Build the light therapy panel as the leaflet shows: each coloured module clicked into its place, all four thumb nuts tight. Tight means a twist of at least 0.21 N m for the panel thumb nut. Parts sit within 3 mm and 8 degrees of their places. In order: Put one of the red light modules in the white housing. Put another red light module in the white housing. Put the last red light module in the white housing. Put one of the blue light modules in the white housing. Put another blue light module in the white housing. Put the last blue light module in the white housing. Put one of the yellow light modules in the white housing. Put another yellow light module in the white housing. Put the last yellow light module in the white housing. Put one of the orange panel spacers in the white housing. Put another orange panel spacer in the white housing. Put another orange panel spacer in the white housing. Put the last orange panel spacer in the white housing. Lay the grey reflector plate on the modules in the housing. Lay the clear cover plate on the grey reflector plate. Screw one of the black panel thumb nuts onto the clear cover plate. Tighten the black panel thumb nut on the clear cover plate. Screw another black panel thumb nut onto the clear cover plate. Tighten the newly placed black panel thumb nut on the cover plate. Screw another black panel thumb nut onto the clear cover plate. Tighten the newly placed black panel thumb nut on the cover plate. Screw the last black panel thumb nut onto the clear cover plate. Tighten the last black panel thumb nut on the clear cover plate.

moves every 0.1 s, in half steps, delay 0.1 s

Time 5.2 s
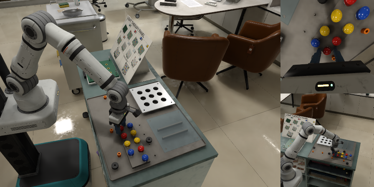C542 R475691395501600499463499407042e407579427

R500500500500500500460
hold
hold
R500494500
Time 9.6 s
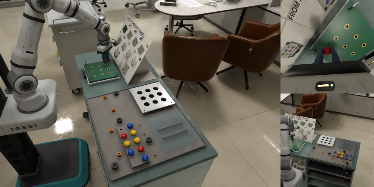C542 R441685530501600500461500408025e388572483

R498516500
R498520500500500498500
R498526500
R498524500
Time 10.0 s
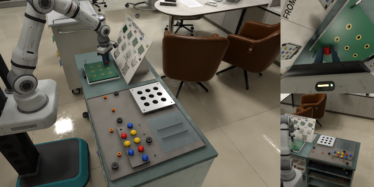C542 R441687530501600500462500408025e389573484

R500518500
R500510500
R500502500
R500500500
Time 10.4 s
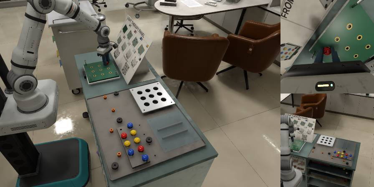C542 R441688530501600499462500408025e389573484

hold
hold
R500500500500500500517
hold
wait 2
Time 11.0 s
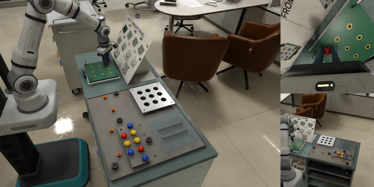C542 R441688530501600499462500408029e389573484

hold
hold
R500494500
R500472500
